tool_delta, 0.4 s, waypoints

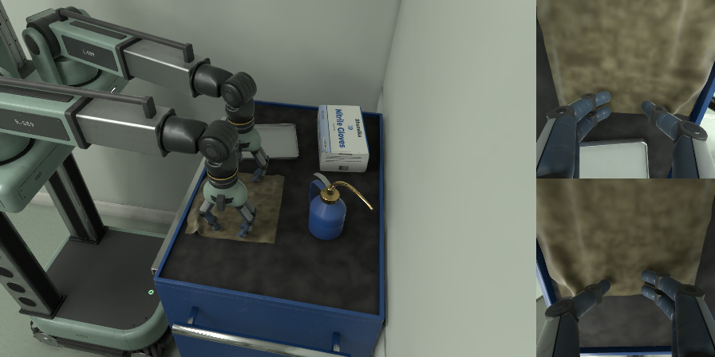R -89 716 589, 1 100 0, 99 -1 -14, 42, tips 0 -30 145, 12 29 147, -12 29 147. L -62 716 763, 1 100 -1, -99 1 14, 42, tips 0 30 145, 12 -29 147, -12 -29 146. Camera 733, 0 69 72, 100 0 0

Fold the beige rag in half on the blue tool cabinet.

R500500501500500500488t500507500i500493500m500493500 L500500502500500500489t500494500i500507500m500507500
